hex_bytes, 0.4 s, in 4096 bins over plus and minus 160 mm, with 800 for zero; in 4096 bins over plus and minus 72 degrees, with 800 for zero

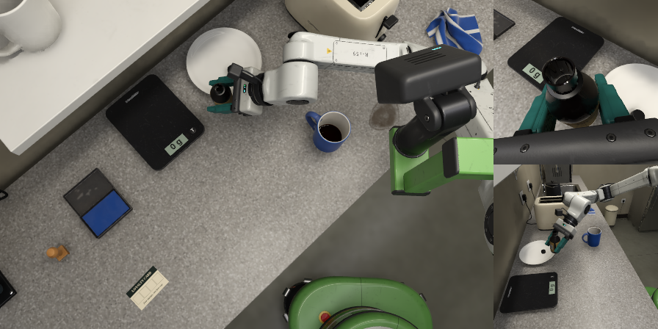R -85 924 378, -78 61 14, 7 -14 99, 50. Camera 1059, -1 97 23, 100 2 0

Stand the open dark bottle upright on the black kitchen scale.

A1C758C408237FF8A39D9
